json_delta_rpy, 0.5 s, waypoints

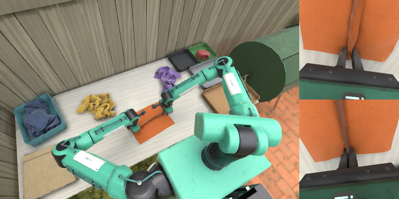R 481 -110 13, 0 -1 -100, 100 8 0, 2. L 457 148 13, 0 0 -100, -100 -8 0, 15. Base. Camera 47 252 1067, 47 -25 -85, -44 -90 2

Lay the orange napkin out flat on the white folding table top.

{"right": {"position": {"x": 0.1, "y": -2.0, "z": 133.5}, "rotation": {"roll": 0.0, "pitch": 0.2, "yaw": -0.1}, "grip": 0.03}, "left": {"position": {"x": 1.0, "y": 3.3, "z": 134.5}, "rotation": {"roll": 0.0, "pitch": 0.1, "yaw": 0.0}, "grip": 0.07}, "base": {"forward": 0.0, "left": 0.1, "turn_left": 0.0}}
